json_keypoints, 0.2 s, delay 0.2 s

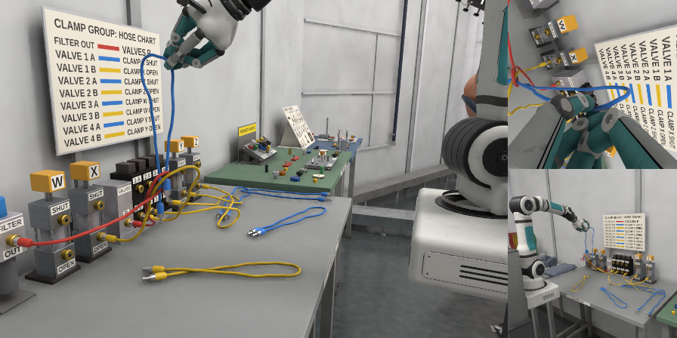R 624 168 434, 78 11 -62, 31 -92 24, 14, tips 0 -10 147, -20 7 93, 16 21 147, -5 8 146, 12 4 124. Base. Camera 159 806 393, 40 -89 -22, -91 -41 1
{"arm": {"points": [530.2, 155.7, 508.3, 618.6, 184.2, 430.3, 629.3, 152.7, 438.6], "thumb": [0.0, -9.8, 147.4], "index": [-20.0, 6.8, 93.0], "middle": [15.7, 21.2, 146.7], "ring": [-5.3, 7.7, 146.3], "little": [12.4, 3.7, 124.3]}, "base": [0.0, 0.0, 0.000]}

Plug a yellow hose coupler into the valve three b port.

{"arm": {"points": [530.1, 156.0, 511.3, 620.7, 177.9, 435.1, 626.9, 159.5, 439.9], "thumb": [0.0, -4.7, 144.6], "index": [-20.0, 6.7, 93.9], "middle": [15.3, 20.9, 146.6], "ring": [-2.3, 4.1, 143.7], "little": [12.7, 3.6, 124.0]}, "base": [0.1, -0.1, 0.000]}
